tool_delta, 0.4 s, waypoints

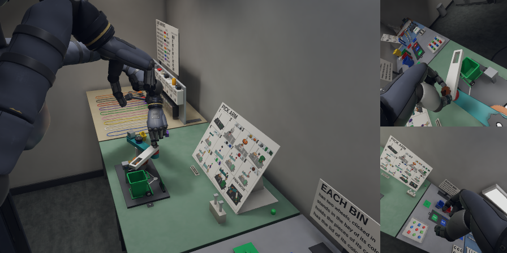R -111 231 561, 0 100 0, 93 0 37, 23, tips 14 21 124, 15 74 125, 6 43 74, -10 40 66, -21 39 59. L -138 599 994, 1 100 1, -15 -1 99, 9, tips 16 -30 124, 15 -62 125, 7 -45 62, -10 -43 56, -22 -41 51. Base. Camera 788, 1 47 88, 100 -1 0

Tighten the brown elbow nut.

R500500500500500500501t500500500i500500500m500500499r500500500l500500500 L502499501502500587491t502477492i504522491m500500500r500500500l500500500 B500500500
